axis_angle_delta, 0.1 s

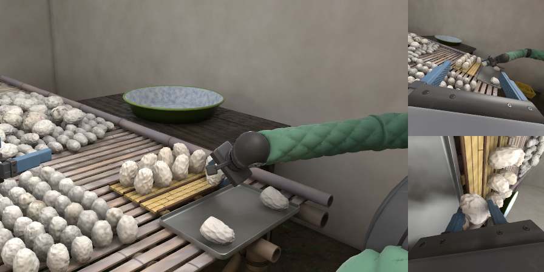R 869 -2 81, 77 0 -64, 59 40 70, 51. L 669 518 305, 58 -81 -7, -81 -58 1, 110. Camera -47 557 561, 83 -46 -32, -48 -88 4

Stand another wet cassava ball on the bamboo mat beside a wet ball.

right position: 1.0 0.3 0.3; rotation: 0.65 -0.14 -0.74 19.9; gripper: 4.9
left position: 0.0 0.0 0.0; rotation: 0.42 -0.51 0.75 0.1
